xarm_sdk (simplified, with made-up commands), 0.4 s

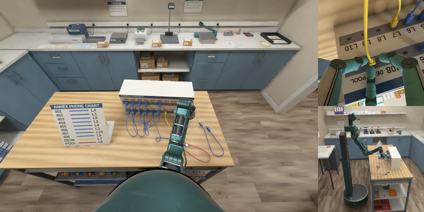R 624 -144 165, 74 12 -67, 43 69 59, 23, tips 0 -16 152, 23 14 152, -14 8 152. Base. Head 0 50. Camera 107 0 807, 64 0 -77, 0 -100 0
arm.set_servo_cartesian([624.4, -144.4, 164.8, 138.6, 27.0, 126.2])
arm.set_gripper_position(130)
arm.move_thumb(0.0, -15.7, 152.1)
arm.move_index(23.5, 13.6, 152.5)
arm.move_middle(-13.8, 7.9, 152.1)
base.move(0.0, 0.0, 0.0)
head.move(0.0, 50.0)

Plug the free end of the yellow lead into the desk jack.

arm.set_servo_cartesian([623.3, -142.0, 163.4, 137.8, 26.9, 123.9])
arm.move_thumb(0.0, -16.0, 152.2)
arm.move_index(23.4, 13.5, 153.3)
arm.move_middle(-13.7, 8.2, 152.1)
